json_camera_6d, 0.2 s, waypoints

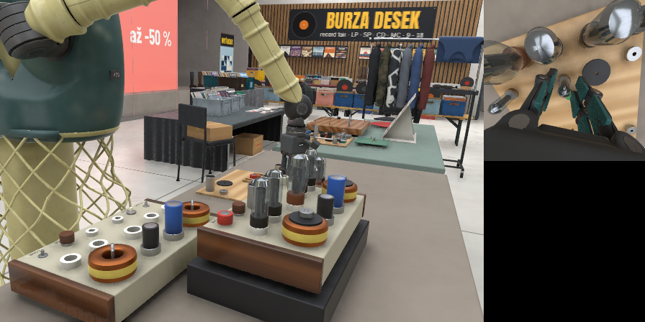R 164 58 1234, -4 97 25, -83 11 -54, 36. Base. Camera 409, 4 -97 -25
{"arm": {"position": [0.164, 0.058, 1.234], "rotation": [0.550, 0.228, -0.803, -0.834, 0.105, -0.542], "gripper": 0.036}, "base": [0.000, 0.000, 0.000]}

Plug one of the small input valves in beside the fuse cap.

{"arm": {"position": [0.164, 0.058, 1.234], "rotation": [0.550, 0.228, -0.803, -0.834, 0.106, -0.541], "gripper": 0.001}, "base": [0.000, 0.000, 0.000]}
